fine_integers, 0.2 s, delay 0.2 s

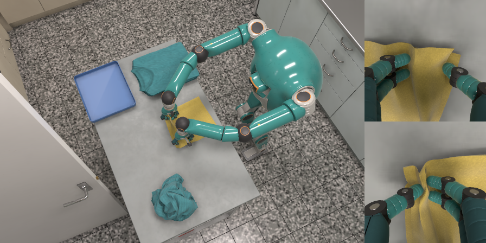R 632 -89 17, 1 1 -100, -100 -3 -1, 4, tips 0 -11 144, 12 10 145, -12 11 146. L 624 71 17, 0 0 -100, 100 4 0, 43, tips 0 32 145, 12 -28 146, -12 -29 146. Base. Camera 888 680 1794, -16 -37 -92, -91 41 -1
63158,-8924,1677,-22463,21801,-64,412,0,-1108,14374,1152,978,14537,-1151,1050,14559,62416,7106,1742,21737,22653,35,4308,0,3195,14525,1151,-2766,14550,-1152,-2880,14595,0,0,0

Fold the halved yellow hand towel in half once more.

63172,-9020,936,-22499,21855,-44,943,0,-1482,14578,1151,1218,14653,-1151,1224,14669,62406,7123,1146,21747,22659,35,1030,0,1174,14032,1151,-1378,14303,-1152,-1368,14264,-2,1,0
